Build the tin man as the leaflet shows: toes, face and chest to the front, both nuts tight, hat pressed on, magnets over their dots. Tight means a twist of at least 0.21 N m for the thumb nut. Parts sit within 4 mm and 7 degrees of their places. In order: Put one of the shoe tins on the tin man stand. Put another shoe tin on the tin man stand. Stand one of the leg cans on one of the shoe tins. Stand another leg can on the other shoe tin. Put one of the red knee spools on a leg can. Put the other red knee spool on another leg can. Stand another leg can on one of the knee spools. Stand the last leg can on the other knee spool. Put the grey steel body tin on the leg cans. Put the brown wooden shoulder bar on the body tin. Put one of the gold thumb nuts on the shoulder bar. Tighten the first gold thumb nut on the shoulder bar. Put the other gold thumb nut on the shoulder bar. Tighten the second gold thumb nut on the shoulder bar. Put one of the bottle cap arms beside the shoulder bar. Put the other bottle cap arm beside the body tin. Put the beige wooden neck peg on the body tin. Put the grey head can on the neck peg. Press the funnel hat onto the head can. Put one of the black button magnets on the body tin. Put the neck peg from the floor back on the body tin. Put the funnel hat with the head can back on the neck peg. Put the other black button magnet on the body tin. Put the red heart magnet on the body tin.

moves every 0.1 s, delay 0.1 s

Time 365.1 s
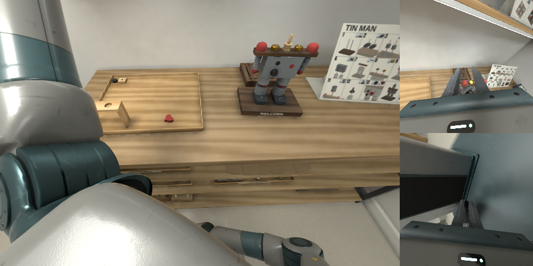C550 R497730219483567428531574560012e579638246 L528494376543548576586454480035e425490350 E536551

R528451539507504505500
R528447540507504506500
R527444539508504507500
R526441538508504507500
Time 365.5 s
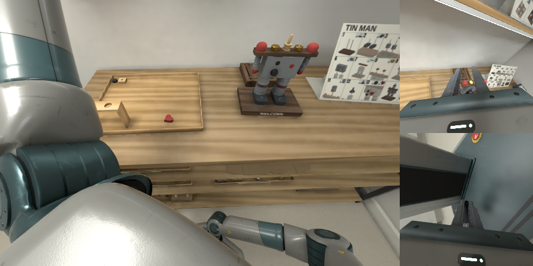C550 R506715231476571434530570565012e597628250 L528494376543548576586454480035e425490350 E536551

R525440537509505507500
R524439535509505507500
R522438534509505507500
R521436533509505508500
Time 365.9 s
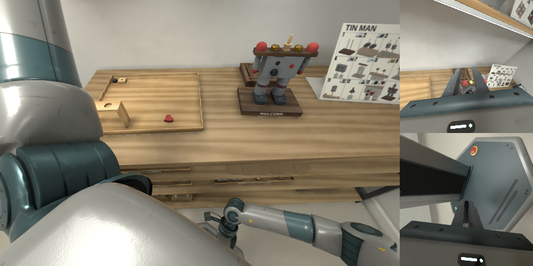C550 R513696243467576444528565571012e613616251 L528494376543548576586454480035e424490350 E536551

R519434532509505508500
R518434531510505508500
R517433529510505508500e537460494
R516432529510505508500
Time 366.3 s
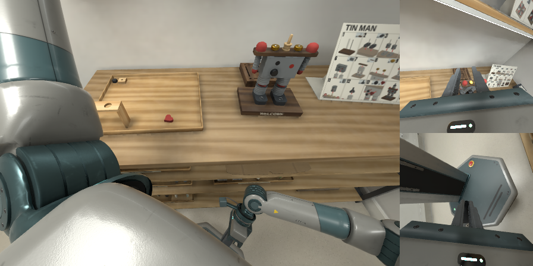C550 R520675254458578454527559576012e626604249 L528494376543548576586454480035e424490350 E536551

R515430527510505508500
R515430526510505509500
R514430525511505509500
R515430526511506509500
